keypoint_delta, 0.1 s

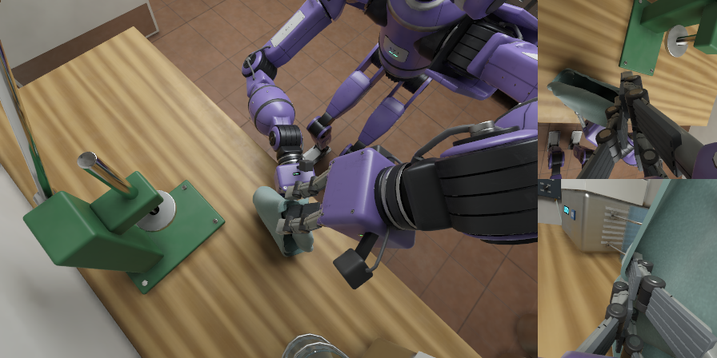R 127 632 108, 17 7 -98, -98 1 -17, 0. L 63 391 100, -48 87 13, -84 -50 23, 0. Camera 1605, 6 93 36, 100 -7 0

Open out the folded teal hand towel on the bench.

R500498503499502499499502499 L502499499494497502502502500
